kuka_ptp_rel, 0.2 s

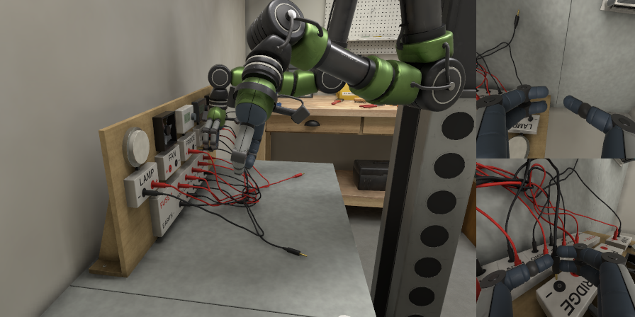R joints -15 3 95 0 -93 -77, 484 -22 959, 4 65 -76, -8 76 65, 5, tips 0 -12 128, 12 10 129, -12 10 130. L joints 28 -24 137 -29 -83 -117, 316 389 1061, 22 0 -98, 0 100 0, 20, tips 0 19 129, 12 -18 130, -12 -18 130. Torso joints 795. Base. Camera 225 874 1252, 18 -93 -33, -98 -18 -2

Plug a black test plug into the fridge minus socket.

R: PTP_REL {A1 -0.06, A2 0.03, A3 0.56, A4 0.02, A5 -0.27, A6 1.09}
R: GRIP(0.0)
